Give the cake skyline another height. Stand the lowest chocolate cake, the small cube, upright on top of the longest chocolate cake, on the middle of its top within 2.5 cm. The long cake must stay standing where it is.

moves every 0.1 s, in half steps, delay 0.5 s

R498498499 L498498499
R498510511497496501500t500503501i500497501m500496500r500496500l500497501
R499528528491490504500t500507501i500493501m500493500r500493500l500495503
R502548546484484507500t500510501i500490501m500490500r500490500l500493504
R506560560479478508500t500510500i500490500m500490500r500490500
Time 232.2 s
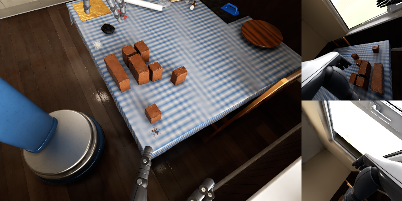C562 R515611262549495587586482452136t521485675i530648677m506649678r482650673l460647646e357601196 L446621426500600499404500527136t521515675i530352677m506351678r482350673l460353646e316588470

R505570569476474509500t500510500i500491500m500489500r500490500l501494503
R505572569474474508500t500506500i500491500m500490500r500490500l501494503
R502572569473474509500t500508501i500497500m500498500r500494500l500493503 L496498500
R501572571473474509500t500502500i500501500m500499500r500499500l499500500
R501572571473474509500t500503500i500499500m500498500r500499500l500499500
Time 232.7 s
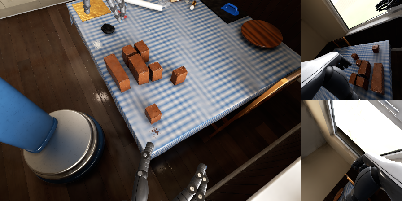C562 R516621272538506592591481463121t521495677i530637678m506638678r482639673l460640650e366595195 L446621426500600500404500527136t521515675i530352677m506351678r482350673l460353646e316588470

R501574571473474509500t500504500i500497500m500497500l500498501
R501572571471474508500t500516501i500491501m500495500
R500574573471474508500t500499500i500499500m500499500
R498572572471476508500t500495499
R495574570471476508500
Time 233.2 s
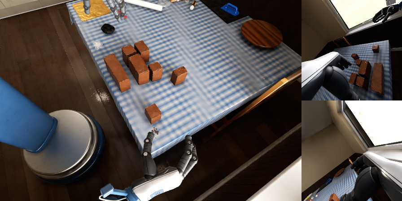C562 R516643291514528595598483491105t521504677i530631678m506630678r482630673l460634652e387586199 L446621426500600500404500527136t521515675i530352677m506351678r482350673l460353646e316588470

R492568563474476508500
R490560555477480507500
R491546541481484505500
R491534530485488502500
R492518516490494501500
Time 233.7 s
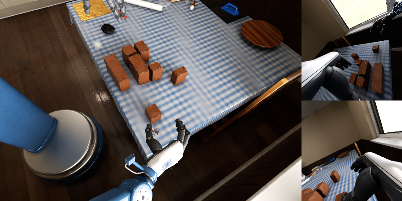C562 R515665311489549587598492517101t521505677i530628678m506628678r482629673l460631654e409579217 L446621426499600500404500527136t521515675i530352677m506351678r482350673l460353646e316587470

hold
hold
R497498498498500499500
R497498501t500502500i500501500
R495506511t500505500i500498500m500496500r500496500l501497501 L498498499
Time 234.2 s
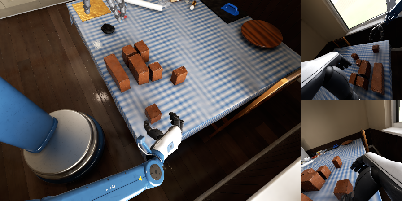C562 R512678321475559577595500531102t521505676i530628678m506628678r482629673l460631654e418578233 L446621426499600499404500527136t521515675i530352677m506351678r482350673l460353646e316587469

R493518524t500506500i500496500m500495500r500495500l501496501
R488532535500502500500t500506500m500495500r500495500l500496501
R486538538t500506500i500496500m500495500r500495500l500495501
R483540543498504499500t500505500i500496500m500495500r500495500l500494500
R481540542t500505500i500496500m500495500r500495500l500495500
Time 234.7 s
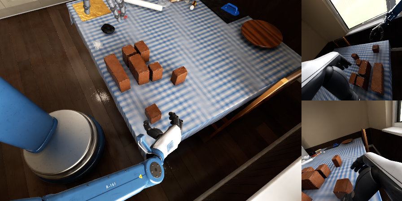C562 R512679321475560576595500531100t521507676i530628678m506627678r482628673l461631654e418578234 L446621426500600499404500527136t521515675i530352677m506351678r482350673l460353646e316588469

R483536536t500505500i500496500m500495500r500495500l500496500
R485528528t500504500i500496500m500495500r500495500l500495500
R489518519t500504500i500496500m500495500r500495500l500495500
R491510511t500504500i500496500m500495500r500495500l500496500
R494504506t500504500i500495500m500495500r500495500l500496500
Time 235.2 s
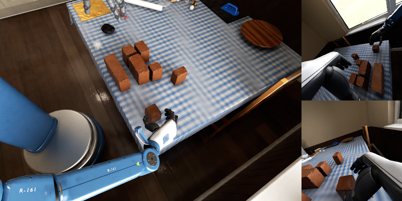C562 R509689332476560576595500530083t522515676i530621678m506619678r482620673l461621655e416586246 L446621426499600499404500527136t521515675i530352677m506351678r482350673l460353646e316588470

Rt500504500i500495500m500495500r500495500l500495500
Ri500495500m500495500r500495500
Rt500504500i500495500m500495500r500495500l500496500
Ri500494500m500495500r500495500l500495500
Rt499505500i500494500m500495500r500495500
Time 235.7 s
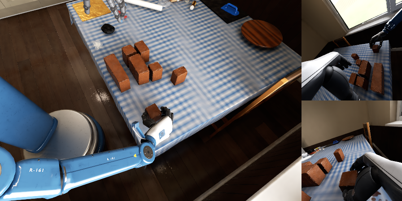C562 R507695337476561576596500530070t522521676i530615678m506611678r482612673l461614655e414589254 L446621426499600499404500527136t521515675i530352677m506351678r482350673l460353646e316588470

Rt499501500i500494500m500495500r500494500l500495500
Rt499501500i500494500m500494500l500495500
Ri500494500m500494500r500494499l500495500
Ri500494500m500493500r500494499l500495500
Ri500494500m500498499r500494499l500495500
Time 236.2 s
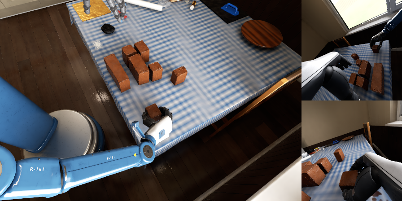C562 R507695337477561576596500529063t522521677i530606678m506605678r482608673l461606655e414589254 L446621426499600499404500527136t521515675i530352677m506351678r482350673l460353646e316588470

Ri500493500r500494500l500495500
Ri500493500r500494500l500495500
Ri500497499m500499500r501499500l500497500
R496488500t500510499i500495498m500497499r501497499
R496470500t500515499i500493498m500496499
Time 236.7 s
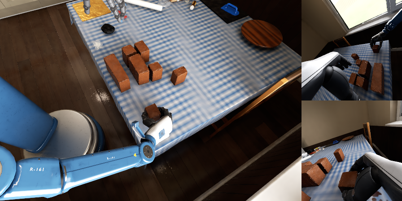C562 R507695337477561576596500529060t522517677i530597679m506600679r482603673l461598655e414589254 L446621426500600499404500527136t521515675i530352677m506351678r482350673l460353646e316588470

R495444504t500516498i500492498r500497499
R491426506
R481414516502496501500t500516499
R470408531502494501500r500498499l500499500
R459410548503494499500
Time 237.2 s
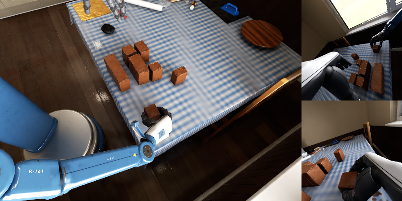C562 R507693338477561576596500529059t522517677i530596678m506599678r482602673l461594655e415588250 L446621426499600499404500527136t521515675i530352677m506351678r482350673l460353646e316588470

R450422559503494499500m500496499
R443438566502494501500r500499500
R437448572502494501500
R434460574502494501500
R432468576502494501500
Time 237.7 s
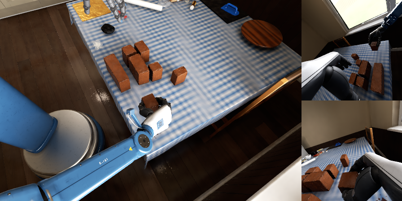C562 R501672344476561576595500531058t522518677i530595678m506599678r482602673l461593655e419574229 L446621426500600499404500527136t521515675i530352677m506351678r482350673l460353646e316588469

R431476578502494501500
R430484579502494501500
R429490581502494501500
R429496578502494501500
R429502578502494501500
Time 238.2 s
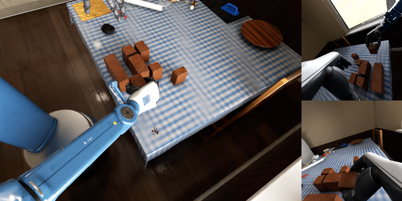C562 R485659364473561575594500534058t522518677i530595678m506599678r482602673l461593655e422568227 L446621426499600499404500527136t521515675i530352677m506351678r482350673l460353646e316588470

R431508578i500492498
R437514572500496500500
R448520558
R463522538501498498500e490528536
R479522520e489524526
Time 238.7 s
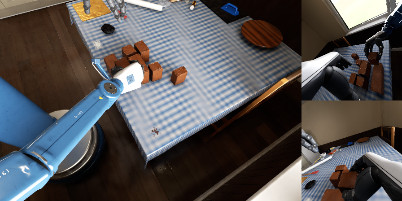C562 R466658386469560574592500539058t522518677i530595678m506599678r482602673l461593655e422573237 L446621426499600499404500527136t521515675i530352677m506351678r482350673l460353646e316588470

R489516507e491516515
Re496508510
hold
hold
hold
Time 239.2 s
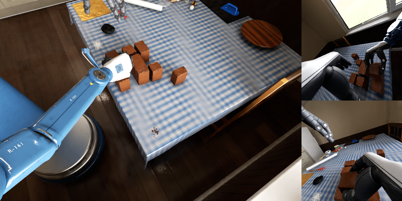C562 R454664400467560573591500541058t522518677i530595678m506599678r482602673l461593655e420581247 L446621426499600499404500527136t521515675i530352677m506351678r482350673l460353646e316588470

hold
hold
R497494498
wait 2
R498496496
R497498498
R498502499
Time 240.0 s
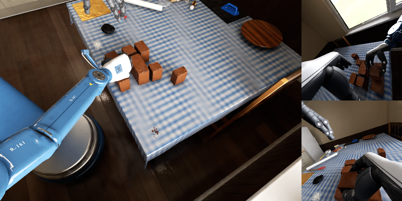C562 R454665400467560573591500541058t522518677i530595678m506599678r482602673l461593655e419582247 L446621426499600499404500527136t521515675i530352677m506351678r482350673l460353646e316588470

R500506500
R502506501
R502506501
R500506500
R500506500
R500506500
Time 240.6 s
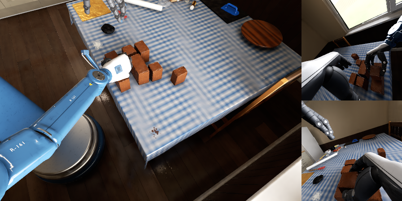C562 R454666400467560573591500541058t522518677i530595678m506599678r482602673l461593655e419583247 L446621426499600499404500527136t521515675i530352677m506351678r482350673l460353646e316588470

R498506499
R497506498
R498506499
R498496499
hold
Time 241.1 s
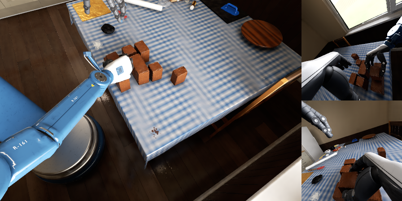C562 R455669401467560573591500541058t522518677i530595678m506599678r482602673l461593655e418584249 L446621426499600499404500527136t521515675i530352677m506351678r482350673l460353646e316588470

hold
hold
hold
hold
R497498498i500493499m500497500
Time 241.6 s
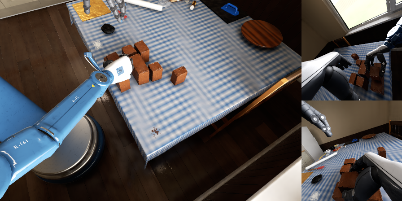C562 R455669401467560573591500541057t522518677i530595678m506599678r482602673l461593655e417585249 L446621426499600499404500527136t521515675i530352677m506351678r482350673l460353646e316588470

R497500498t500504501i500507502m500509502r500510502l499513502
Rt499483502i500532503m500528503r500525503l499532500
Rt500473500i500549499m500539502r501536502l498542494
Rt500468497i500540496m500539498r500533498l498537490
Ri500521495m500521497r500521497l501521492
R499494495m500510498r500511497l502510495
R499488490m500503499
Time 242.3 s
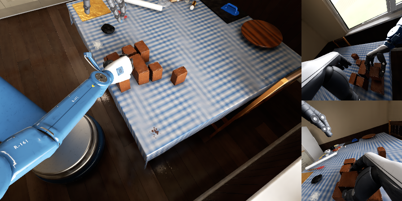C562 R455669401467560573591500541071t522516679i530607681m506610680r482614675l460609657e417585249 L446621426500600499404500527136t521515675i530352677m506351678r482350673l460353646e316588470

R502478482
R505470477
R512462465
R519454458
R524446449
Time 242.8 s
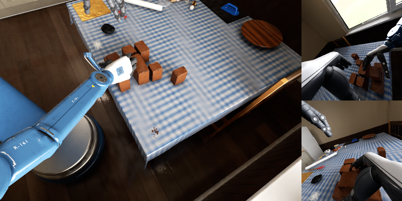C562 R455669400467560573591500541136t522485675i530645678m506648678r482650673l461645647e417584248 L446621426499600499404500527136t521515675i530352677m506351678r482350673l460353646e316588470

R530442443
R534444441
R534448441
R527456448
R522466460
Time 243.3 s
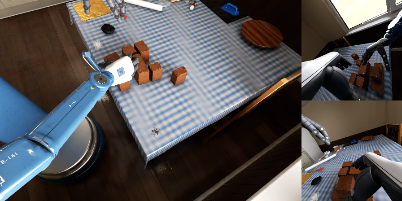C562 R460657389468560573592500540136t522484675i530645678m506649678r482650673l461645647e422575238 L446621426500600499404500527136t521515675i530352677m506351678r482350673l460353646e316588470

R511482478
R502492492
hold
hold
hold
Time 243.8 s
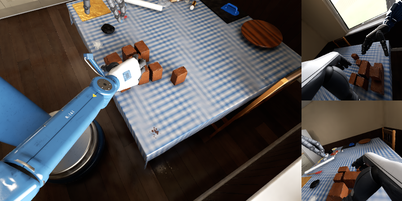C562 R468646376468560573591500540136t522484675i530645678m506649678r482650673l461645647e425561227 L446621426500600499404500527136t521515675i530352677m506351678r482350673l460353646e316588469

hold
hold
hold
hold
Ri500503499
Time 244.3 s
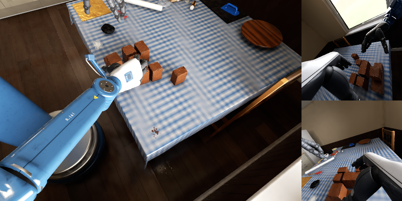C562 R468646375467560573591500541136t522484675i530645678m506649678r482650673l461645647e425560226 L446621426499600499404500527136t521515675i530352677m506351678r482350673l460353646e316588470

hold
hold
hold
hold
hold
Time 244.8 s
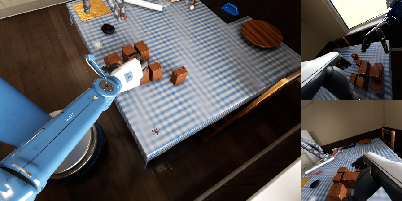C562 R468646375467560573591500541136t522484675i530646678m506649678r482650673l461645647e425560226 L446621426499600499404500527136t521515675i530352677m506351678r482350673l460353646e316588470

hold
hold
hold
hold
hold
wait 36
done
